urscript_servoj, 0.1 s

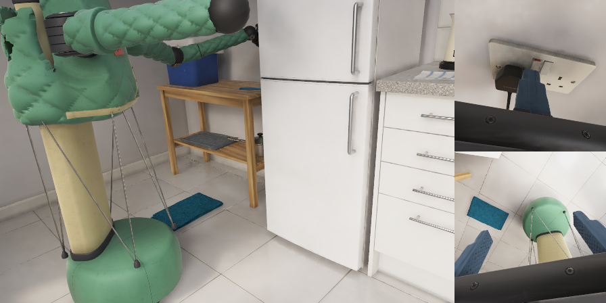R joints 91 21 -65 120 104 -111 101, 540 59 1158, 0 0 -100, 0 -100 0, 110. L joints 35 69 -15 71 27 -49 42, 825 1027 1014, 64 64 -42, 71 -71 0, 0. Torso joints 604. Camera 620 -1380 1128, -5 94 -33, 100 3 -8
servoj([1.5919, 0.3703, -1.1325, 2.0918, 1.8140, -1.9422, 1.7710]) # right
rq_move(0) # right
servoj([0.6061, 1.2071, -0.2603, 1.2358, 0.4716, -0.8592, 0.7407]) # left
rq_move(255) # left
set_torso([0.604])

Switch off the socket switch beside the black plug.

servoj([1.5918, 0.3695, -1.1330, 2.0906, 1.8139, -1.9422, 1.7707]) # right
servoj([0.6475, 1.1860, -0.2730, 1.1938, 0.4675, -0.8484, 0.7079]) # left
